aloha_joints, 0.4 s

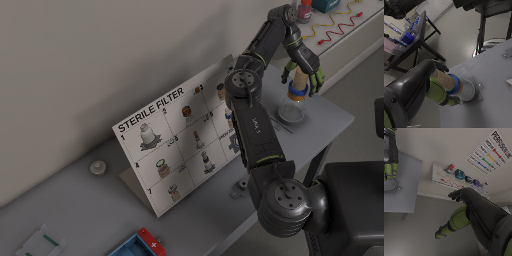R joints 103 52 -67 95 -97 91 -152, 520 -246 1111, 0 1 -100, 97 25 0, 96, tips 15 -12 123, 21 106 124, 4 106 125, -13 107 122, -28 104 102. L joints 93 12 -83 44 125 -100 -91, 533 52 952, 0 0 -100, 64 77 0, 78, tips 18 0 124, 21 -94 126, 3 -92 126, -13 -89 122, -28 -92 108. Torso joints 331. Base. Camera -332 417 1792, 64 -2 -76, -4 -100 0
[1.631, 0.204, -1.453, 0.775, 2.173, -1.751, -1.591, 0.81, 0.018, 0.000, 0.124, 0.021, -0.094, 0.126, 0.003, -0.092, 0.126, -0.013, -0.089, 0.122, -0.028, -0.092, 0.108, 1.806, 0.901, -1.162, 1.653, -1.686, 1.580, -2.647, 1.00, 0.015, -0.012, 0.123, 0.021, 0.106, 0.124, 0.004, 0.106, 0.125, -0.013, 0.107, 0.122, -0.028, 0.104, 0.102, 0.331, 0.000, 0.000, 0.000]

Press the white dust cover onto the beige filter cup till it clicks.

[1.631, 0.211, -1.453, 0.785, 2.173, -1.749, -1.586, 0.79, 0.016, -0.001, 0.124, 0.021, -0.092, 0.125, 0.004, -0.092, 0.125, -0.013, -0.092, 0.122, -0.028, -0.093, 0.108, 1.806, 0.901, -1.162, 1.653, -1.686, 1.580, -2.646, 1.00, 0.015, -0.012, 0.123, 0.021, 0.106, 0.124, 0.004, 0.106, 0.125, -0.013, 0.107, 0.122, -0.028, 0.104, 0.102, 0.331, 0.000, 0.000, 0.000]
